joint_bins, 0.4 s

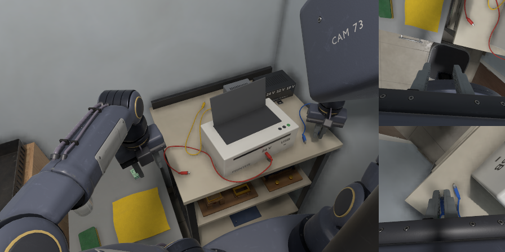R joints 38 26 20 108 -39 46 -137, 405 -362 71, 0 0 -100, 58 82 0, 7. L joints -73 -9 -57 115 -25 74 36, 331 224 259, 3 -6 -100, 21 -98 6, 40. Torso joints 505. Base. Camera -79 183 825, 67 -12 -74, -27 -96 -9

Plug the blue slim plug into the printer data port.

118 121 122 128 137 132 170 1 122 141 136 132 145 114 133 86 128 128 128 128
